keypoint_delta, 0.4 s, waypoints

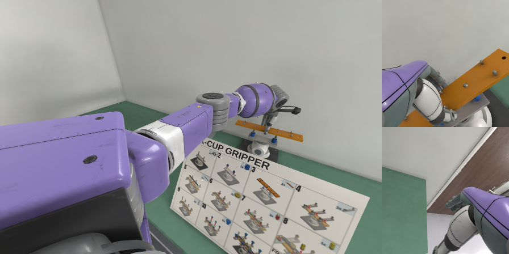R 400 41 -137, 0 100 0, 89 0 45, 96, tips 15 -12 123, 21 106 124, 4 106 125, -13 107 122. L 389 349 550, -1 100 2, -58 1 -81, 44, tips 16 -17 124, 21 -76 125, 4 -76 126, -11 -76 122. Base. Head 63 32. Camera 516, 0 52 85, 100 0 0

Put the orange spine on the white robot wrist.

R500500500 L500508499508499513491500489t501464489i500521495m501511497r500504499 B500500500 E499500
